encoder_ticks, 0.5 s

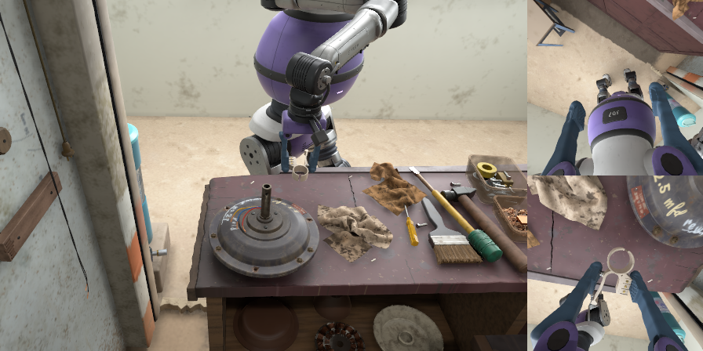R joints 96 -2 104 93 85 75 137, 406 -584 940, 1 -2 -100, -72 -69 0, 42. L joints 118 1 -78 82 -63 105 -93, 372 -59 1232, 0 0 -100, 0 -100 0, 100. Torso joints 253. Camera 829 -1208 1467, -51 61 -60, 74 67 4
3145,2027,3227,3102,3014,2904,3602,42,3394,2060,1159,2976,1333,3242,992,100,253

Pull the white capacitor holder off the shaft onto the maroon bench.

3101,2036,3264,3085,3047,2877,3603,32,3394,2060,1159,2976,1333,3241,992,100,253
